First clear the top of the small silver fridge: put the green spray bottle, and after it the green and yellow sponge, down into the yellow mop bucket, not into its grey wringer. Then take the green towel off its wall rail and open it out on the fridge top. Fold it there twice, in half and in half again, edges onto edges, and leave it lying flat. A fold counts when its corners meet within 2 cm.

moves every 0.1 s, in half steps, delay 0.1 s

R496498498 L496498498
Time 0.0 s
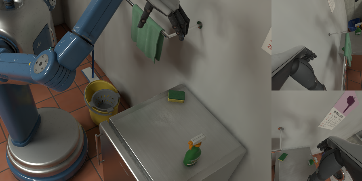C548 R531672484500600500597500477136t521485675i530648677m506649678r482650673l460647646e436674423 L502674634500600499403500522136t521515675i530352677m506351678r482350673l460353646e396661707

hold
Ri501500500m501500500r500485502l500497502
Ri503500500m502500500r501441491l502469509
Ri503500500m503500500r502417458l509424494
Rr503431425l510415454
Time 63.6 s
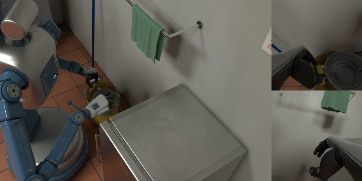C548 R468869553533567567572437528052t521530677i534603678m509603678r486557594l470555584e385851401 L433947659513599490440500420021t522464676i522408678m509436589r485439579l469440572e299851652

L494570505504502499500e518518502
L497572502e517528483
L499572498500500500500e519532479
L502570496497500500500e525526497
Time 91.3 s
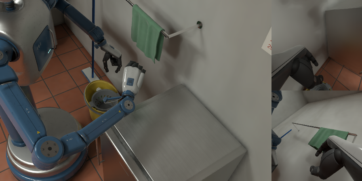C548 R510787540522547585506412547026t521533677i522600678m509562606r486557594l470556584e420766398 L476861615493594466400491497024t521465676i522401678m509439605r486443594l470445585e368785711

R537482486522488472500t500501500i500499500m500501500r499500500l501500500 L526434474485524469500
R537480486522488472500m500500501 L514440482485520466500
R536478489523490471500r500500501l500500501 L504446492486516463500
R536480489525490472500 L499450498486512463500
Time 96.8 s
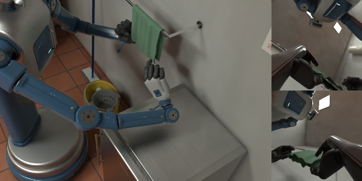C548 R535769533505475597436425484024t521535677i522598679m509561606r486557594l470555585e451780453 L503766587545465418563577502024t521465676i522401678m509439605r486443594l470445585e398817683

L495472496
L496480498
hold
hold
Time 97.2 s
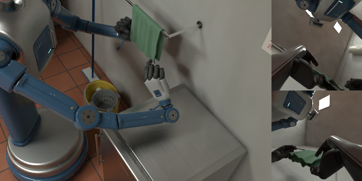C548 R535770533506475597436425484024t521535677i522598679m509561606r486557594l470555585e451781453 L503761586545466418563577502024t521465676i522401678m509439605r486443594l470445585e399816684

hold
hold
L496498498
hold
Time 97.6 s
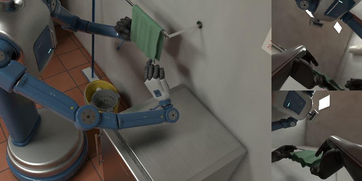C548 R535770533506475597436425484024t521535677i522598679m509561606r486557594l470555585e451781453 L503761587545465418563577502024t521465676i522401678m509439605r486443594l470445585e398816684

hold
hold
hold
hold
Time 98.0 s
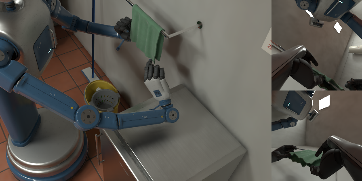C548 R535769533506475597436425484024t521535677i522598679m509561606r486557594l470555585e451780453 L503761586545465418563577502024t521465676i522401678m509439605r486443594l470445585e398816684

hold
hold
hold
hold
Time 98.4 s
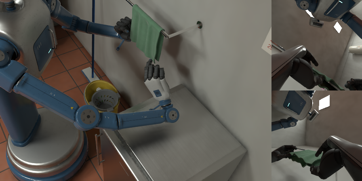C548 R535769533506475597436425484024t521535677i522598679m509561606r486557594l470555585e451780453 L503761586545465418563577502024t521465676i522401678m509439605r486443594l470445585e398816684

hold
hold
hold
hold
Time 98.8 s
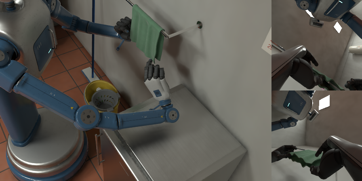C548 R535769533506475597436425484024t521535677i522598679m509561606r486557594l470555585e451780453 L503761586545465418563577502024t521465676i522401678m509439605r486443594l470445585e398816684

hold
L499500498t500498500i499501500
L500500500t500496500i499504500
L502502499t500496500i500504500
L502502499t500496500i500504500
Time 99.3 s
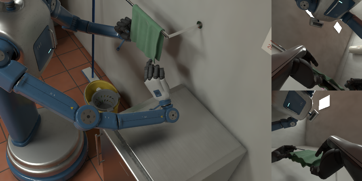C548 R535769533506475597436425484024t521535677i522598679m509561606r486557594l470555585e451780453 L503762587545465418563577502020t521463676i521403678m509439605r486443594l470445585e399816684

Lt500497500i500504500
L500500500t500497500i500504500
L502502499t500497500i500505500
Lt500497500i500505500
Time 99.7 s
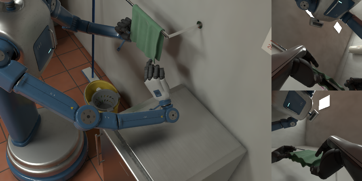C548 R535769533506475597436425484024t521535677i522598679m509561606r486557594l470555585e451780453 L504762587545465418563577502014t522459676i522408678m509439605r486443594l470445585e399817684

Lt500497500i500505500
Lt500497500i501505500
Lt500497500i501505500
Lt500497500i501505500
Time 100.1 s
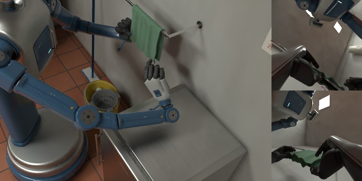C548 R535770533506475597436425484024t521535677i522598679m509561606r486557594l470555585e451780453 L504763587545465418563577502007t522455676i522414678m509439605r486443594l470445585e399817683

Lt499496500i500505500
L496498498i500505500
L487498492t500496500i500505500
L478498486t500496500i500505500
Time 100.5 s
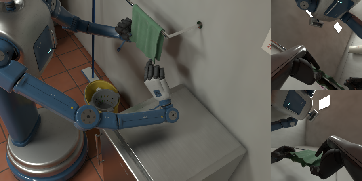C548 R535770533506475597436425484024t521535677i522598679m509561606r486557594l470555585e451780453 L504763587545465418563577502000t521451676i523420678m509439605r486443594l470445585e399817683

L472498481t500496500i501505500
L472498481t500496500i501506499
L473498483t500496500i501506499
L475496486t500495500
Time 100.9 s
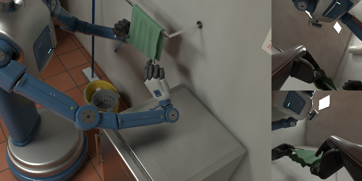C548 R535769533506475597436425484024t521535677i522598679m509561606r486557594l470555585e451780453 L499763583545465418563577502000t521448677i523425679m509439605r486443594l470445585e396817683

Lt500494500i501506499
Lt500496499i500504499
Lt501486495i502515495m500500498r500499498l500500498
L498498497t502475491i504525490m500501495r500500496l500500496
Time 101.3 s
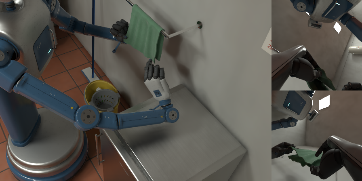C548 R535769533506475597436425484024t521535677i522598679m509561606r486557594l470555585e451780453 L497763582545465418563577502000t521447678i523425679m509439605r486443594l470445585e394818683

Lt503468488i506531486r500500496l501500496
Li503531486m500500495r500500496l501499496
Li499530486m500500495r500500496l501499496
L496498498r500499496
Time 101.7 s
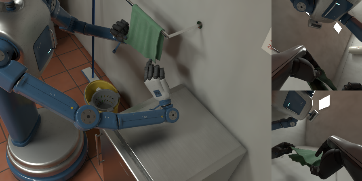C548 R535769533506475597436425484024t521535677i522598679m509561606r486557594l470555585e451780453 L497763582545465418563577502000t520445677i524426679m509439599r486443588l470444579e394818683

Lm500500496r500499496l500499497
Lm500500496r500499496l500499497
Lm500500496r500499496l500499497
Lm500499496r500499497l500499497
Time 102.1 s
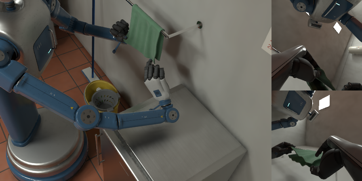C548 R535769533506475597436425484024t521535677i522598679m509561606r486557594l470555585e451780453 L497763582545465418563577502000t520445677i524426679m509439593r486442583l470442575e394818683

Lr500499497
Lm500498498r499498498l500499498
Lm500498499l500499499
Lm500498499r499498499
hold
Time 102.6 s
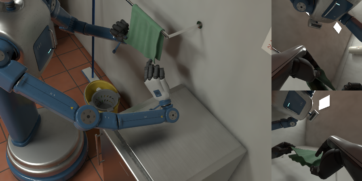C548 R535770533506475597436425484024t521535677i522598679m509561606r486557594l470555585e451780453 L497763582545465418563577502000t520445677i524426679m509437590r486440580l469441572e394818683

R493496510
R489494525
R484492536
R484490539
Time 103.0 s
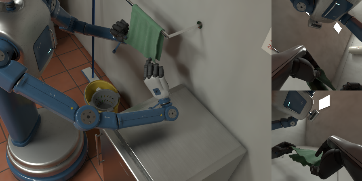C548 R534769535506475597436424484024t521535677i522598679m509561606r486557594l470555585e451781453 L497763582545465418563577502000t520445677i524426679m509436589r485440579l469441572e394818683

R485488533
R486486525
R487482512
R486478505e501492492
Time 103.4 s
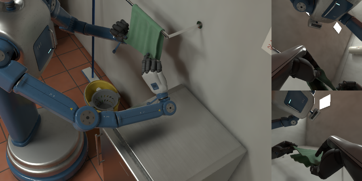C548 R532767543505475597436425484024t521535677i522598679m509561606r486557594l470555585e450783453 L497763582545465418563577502000t520445677i524426679m509436589r485440579l469441572e394818683

R486474498
R485474493
R487482492
hold
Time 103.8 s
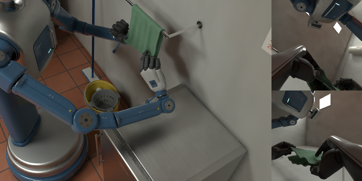C548 R530763543506476597436425485024t521535677i522598679m509561606r486557594l470555585e449782449 L497763582545465418563577502000t520445677i524426679m509436589r485440579l469441572e394818683

hold
hold
hold
hold
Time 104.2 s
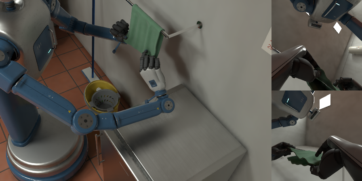C548 R529762543506475597436425485024t521535677i522598679m509561606r486557594l470555585e449782448 L497763582545465418563577502000t520445677i524426679m509436589r485440579l469441572e394818683

hold
hold
hold
hold
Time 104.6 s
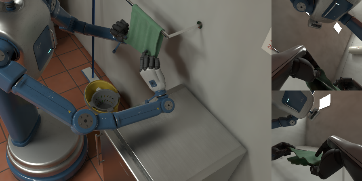C548 R529762543506475597436425484024t521535677i522598679m509561606r486557594l470555585e449782448 L497763582545465418563577502000t520445677i524426679m509436589r485440579l469441572e394818683

R498506497
R498514494
R496518491
R492514489
R486508488
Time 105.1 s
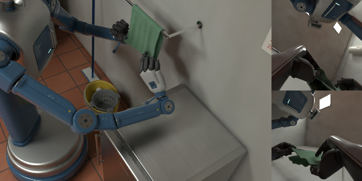C548 R529765542506475597436425484024t521535677i522598679m509561606r486557594l470555585e448782449 L497763582545465418563577502000t520445677i524426679m509436589r485440579l469441572e394818683

R483504487
hold
R492498496
hold
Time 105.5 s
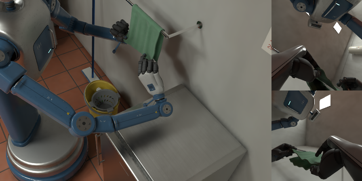C548 R527767540506475597436425485024t521535677i522598679m509561606r486557594l470555585e447784446 L497763582545465418563577502000t520445677i524426679m509436589r485440579l469441572e394818683

hold
hold
hold
hold
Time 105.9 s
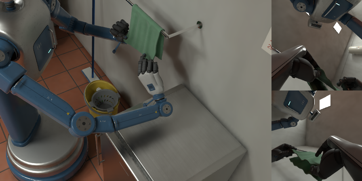C548 R527767540506475597436425485024t521535677i522598679m509561606r486557594l470555585e447784446 L497763582545465418563577502000t520445677i524426679m509436589r485440579l469441572e394818683

hold
hold
hold
hold
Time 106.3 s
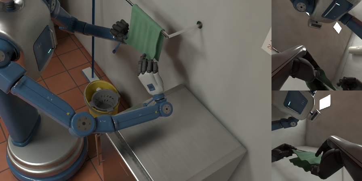C548 R527767540506475597436425484024t521535677i522598679m509561606r486557594l470555585e447784446 L497763582545465418563577502000t520445677i524426679m509436589r485440579l469441572e394818683

hold
hold
hold
hold
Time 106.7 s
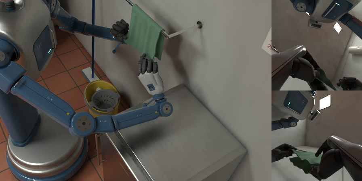C548 R527767540506475597436425484024t521535677i522598679m509561606r486557594l470555585e447784446 L497763582545465418563577502000t520445677i524426679m509436589r485440579l469441572e394818683

hold
hold
hold
hold
